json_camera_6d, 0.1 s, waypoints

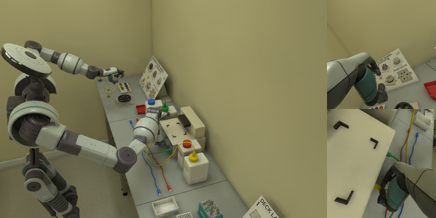R -42 220 2068, -9 39 92, 15 92 -37, 0, tips 24 47 133, 28 67 135, 9 55 84. L -360 -243 2396, 46 51 73, -69 72 -7, 16, tips 24 -33 133, 26 -84 135, 9 -54 93. Base. Camera 1394, 0 -83 -56
{"right": {"position": [-0.042, 0.220, 2.068], "rotation": [0.984, -0.106, 0.146, 0.154, 0.915, -0.372], "gripper": 0.000, "thumb": [0.024, 0.047, 0.133], "index": [0.028, 0.067, 0.135], "middle": [0.009, 0.055, 0.084]}, "left": {"position": [-0.360, -0.243, 2.396], "rotation": [0.558, 0.476, -0.680, -0.693, 0.718, -0.066], "gripper": 0.016, "thumb": [0.024, -0.033, 0.133], "index": [0.026, -0.084, 0.135], "middle": [0.009, -0.054, 0.093]}, "base": [0.000, 0.000, 0.000]}

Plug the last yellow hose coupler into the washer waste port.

{"right": {"position": [-0.032, 0.219, 2.070], "rotation": [0.984, -0.107, 0.146, 0.154, 0.915, -0.372], "gripper": 0.001, "thumb": [0.027, 0.065, 0.122], "index": [0.031, 0.049, 0.124], "middle": [0.009, 0.055, 0.081]}, "left": {"position": [-0.358, -0.242, 2.397], "rotation": [0.554, 0.482, -0.679, -0.695, 0.717, -0.058], "gripper": 0.017, "thumb": [0.025, -0.032, 0.135], "index": [0.026, -0.084, 0.135], "middle": [0.009, -0.054, 0.093]}, "base": [0.000, 0.000, 0.000]}
